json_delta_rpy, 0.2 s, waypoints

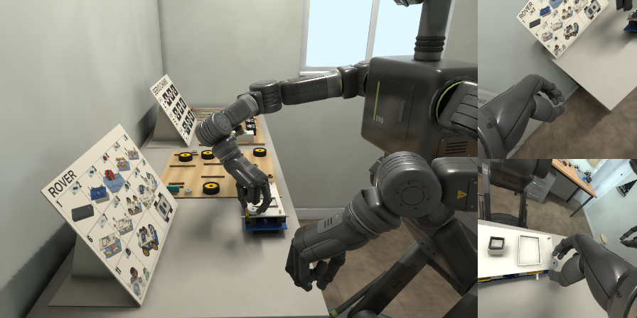R 444 18 91, 0 0 -100, -76 65 0, 31, tips 15 24 124, 24 70 126, 6 70 125, -10 40 66, -22 39 60. L 429 383 151, 0 0 -100, -91 42 0, 5, tips 15 -37 124, 24 -56 125, 6 -57 125, -10 -40 66, -22 -39 60. Base. Camera 641 809 551, -18 -91 -38, -98 20 0

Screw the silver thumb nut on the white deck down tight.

{"right": {"position": {"x": 0.5, "y": 1.0, "z": -4.9}, "rotation": {"roll": 0.0, "pitch": 0.0, "yaw": 52.3}, "grip": 0.23, "thumb": {"thumb_x": 0.0, "thumb_y": 5.0, "thumb_z": 0.0}, "index": {"index_x": 0.0, "index_y": -6.0, "index_z": 0.0}, "middle": {"middle_x": 0.0, "middle_y": -5.0, "middle_z": 0.0}, "ring": {"ring_x": -0.1, "ring_y": 0.2, "ring_z": -0.4}, "little": {"little_x": -0.1, "little_y": 0.0, "little_z": -0.3}}, "left": {"position": {"x": -0.2, "y": -0.4, "z": 0.0}, "rotation": {"roll": -0.1, "pitch": 0.0, "yaw": 0.0}, "thumb": {"thumb_x": 0.0, "thumb_y": 0.6, "thumb_z": 0.3}, "index": {"index_x": 0.0, "index_y": 0.5, "index_z": -0.4}, "middle": {"middle_x": 0.3, "middle_y": 1.3, "middle_z": 0.3}, "ring": {"ring_x": -0.1, "ring_y": 0.1, "ring_z": 0.4}, "little": {"little_x": 0.2, "little_y": -0.1, "little_z": 0.1}}, "base": {"forward": 0.0, "left": 0.1, "turn_left": 0.0}}
